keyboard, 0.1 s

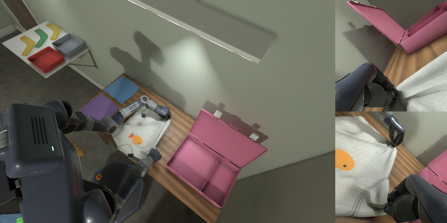R -39 1113 274, 1 100 2, 51 -3 86, 0, tips 15 37 125, 22 51 126, 4 51 125, -12 47 122, -28 49 109. L 61 1136 575, 45 88 -14, -84 47 27, 0, tips 13 -48 123, 20 -45 124, 4 -50 125, -12 -47 122, -28 -49 109. Base. Camera 1161, 5 87 49, 100 -6 0

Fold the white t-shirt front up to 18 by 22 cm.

L> j1 thumb -1 7 4 index 1 -6 2 middle -1 -5 2 ring -1 -3 1 little -1 -3 1
